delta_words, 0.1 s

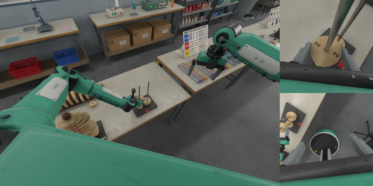R 326 402 421, -1 100 0, 95 0 -30, 110. L -6 748 506, 34 64 69, 89 0 -45, 72. Base. Camera 1636, 0 80 60, 100 0 0

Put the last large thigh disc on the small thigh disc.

R right 0 L down 50 tipaway 0 close 10 B500500500
